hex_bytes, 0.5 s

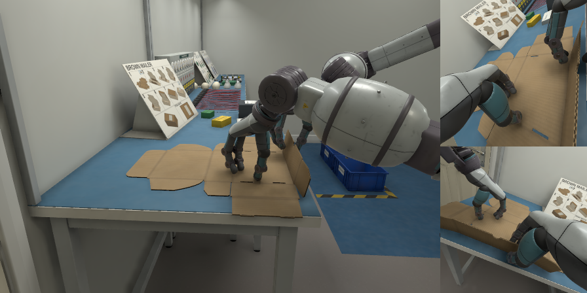R 206 283 846, -15 96 -23, -99 -13 9, 23, tips 21 36 153, 30 80 155, 6 80 154. L 71 310 721, 1 100 0, 66 0 -75, 49, tips 20 -23 153, 30 -92 154, 6 -92 154. Base. Camera 332, 0 32 95, 100 0 0

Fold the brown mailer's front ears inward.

7EF7E97F275D8137BEEFC8028477F48007D78028007C7801800800800800800800B76800800800800800800800800800800800800
